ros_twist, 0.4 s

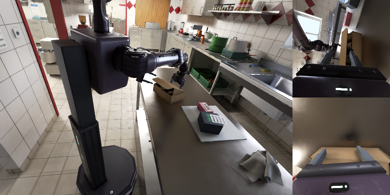R 666 -101 53, 3 19 -98, -18 -96 -20, 100. L 427 -38 173, 68 -67 -29, -34 7 -94, 55. Base. Camera -288 -651 604, 62 57 -54, 72 -69 8

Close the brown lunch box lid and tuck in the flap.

right_twist: {linear: {x: 0.000, y: 0.000, z: 0.000}, angular: {x: 0.00, y: 0.00, z: 0.00}}
right_gripper: {position: 0.100}
left_twist: {linear: {x: 0.001, y: 0.000, z: -0.003}, angular: {x: 0.00, y: 0.00, z: 0.00}}
left_gripper: {position: 0.055}
cmd_vel: {linear: {x: 0.000, y: 0.000}, angular: {z: 0.000}}
